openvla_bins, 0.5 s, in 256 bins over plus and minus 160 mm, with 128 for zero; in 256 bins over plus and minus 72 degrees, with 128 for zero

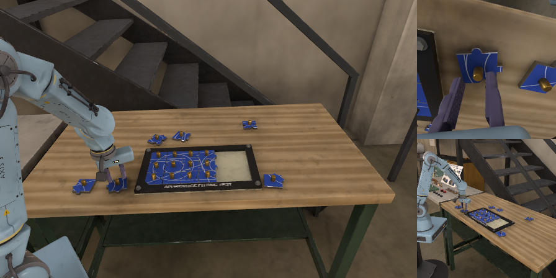R -297 118 831, 3 83 56, -90 26 -34, 30. Base. Camera 594, -3 -83 -56

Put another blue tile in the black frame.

132 137 138 128 128 128 107 128 128 128
